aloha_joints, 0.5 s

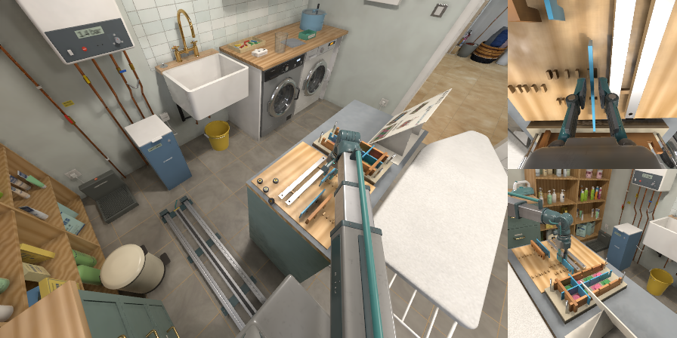R joints -32 90 114 116 0 -90 32, 635 364 890, 0 0 -100, 0 100 0, 20. Torso joints 630. Base. Camera 6 225 1613, 42 45 -79, 73 -68 0
[-0.558, 1.567, 0.114, 0.116, -0.001, -1.569, 0.555, 0.21, 0.630, 0.000, 0.000, 0.000]

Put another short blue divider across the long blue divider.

[-0.560, 1.567, 0.114, 0.116, -0.005, -1.572, 0.557, 0.00, 0.630, 0.000, 0.000, 0.000]
